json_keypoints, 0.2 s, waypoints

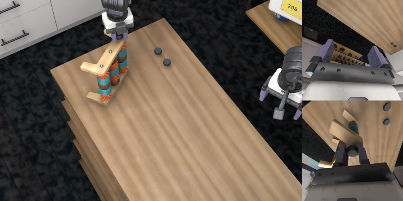R 471 -514 221, 1 0 -100, -81 58 0, 28. L 508 89 385, 0 0 -100, 0 -100 0, 94. Camera 1292 206 1516, -44 -31 -85, -58 81 0
{"right": {"points": [470.8, -514.5, 340.6, 491.0, -528.4, 220.7, 451.7, -500.4, 220.5]}, "left": {"points": [508.2, 89.0, 504.9, 508.2, 32.0, 384.9, 508.2, 146.0, 384.9]}}

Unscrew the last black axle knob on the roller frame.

{"right": {"points": [470.9, -514.5, 340.5, 488.9, -517.5, 220.5, 452.6, -512.7, 220.6]}, "left": {"points": [508.0, 88.7, 504.9, 508.1, 31.7, 384.9, 507.9, 145.7, 384.9]}}
